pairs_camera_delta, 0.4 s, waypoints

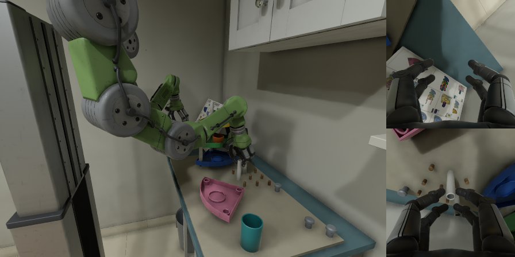R 213 137 823, 24 85 47, -65 -22 73, 18, tips 18 -17 146, 18 17 146, -18 13 146, -18 -12 146. L -89 -35 1171, 12 88 45, -84 -16 53, 66, tips 18 41 147, 18 -41 147, -18 -41 147, -18 41 147. Base. Camera 478, 0 -96 -29

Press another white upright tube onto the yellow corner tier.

R: position x=+0 y=-11 z=-3 grip=-18 thumb thumb_x=+0 thumb_y=+6 thumb_z=-2 index index_x=+0 index_y=-10 index_z=-3 middle middle_x=+0 middle_y=-8 middle_z=-3 ring ring_x=+0 ring_y=+7 ring_z=-3 | L: position x=+0 y=+0 z=+0 thumb thumb_x=+0 thumb_y=+0 thumb_z=+0 index index_x=+0 index_y=+0 index_z=+0 middle middle_x=+0 middle_y=+0 middle_z=+0 ring ring_x=+0 ring_y=+0 ring_z=+0 | base forward=+0 left=+0 turn_left=+0.0
